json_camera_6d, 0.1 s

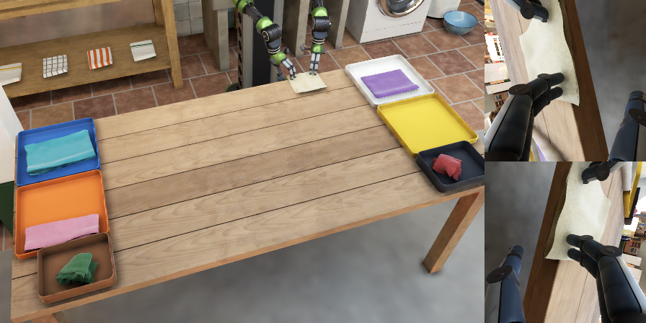R 242 -419 2242, 60 79 11, 46 -23 -86, 64, tips 0 -71 147, 12 10 147, -12 10 147. L 356 -448 2266, -17 98 -5, 14 8 99, 90, tips 0 97 133, 12 -10 147, -12 -10 147. Base. Camera 1393, 0 -67 -74
{"right": {"position": [0.242, -0.419, 2.242], "rotation": [0.652, -0.566, 0.504, 0.463, -0.229, -0.856], "gripper": 0.064, "thumb": [0.000, -0.071, 0.147], "index": [0.012, 0.010, 0.147], "middle": [-0.012, 0.010, 0.147]}, "left": {"position": [0.356, -0.448, 2.266], "rotation": [-0.975, -0.161, 0.151, 0.140, 0.078, 0.987], "gripper": 0.090, "thumb": [0.000, 0.097, 0.133], "index": [0.012, -0.010, 0.147], "middle": [-0.012, -0.010, 0.147]}, "base": [0.000, 0.000, 0.000]}

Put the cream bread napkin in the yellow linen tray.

{"right": {"position": [0.242, -0.419, 2.242], "rotation": [0.652, -0.566, 0.505, 0.463, -0.230, -0.856], "gripper": 0.051, "thumb": [0.000, -0.057, 0.152], "index": [0.012, 0.010, 0.147], "middle": [-0.012, 0.010, 0.147]}, "left": {"position": [0.356, -0.447, 2.266], "rotation": [-0.975, -0.161, 0.151, 0.140, 0.078, 0.987], "gripper": 0.089, "thumb": [0.000, 0.097, 0.132], "index": [0.012, -0.010, 0.147], "middle": [-0.012, -0.009, 0.147]}, "base": [0.000, 0.000, 0.000]}
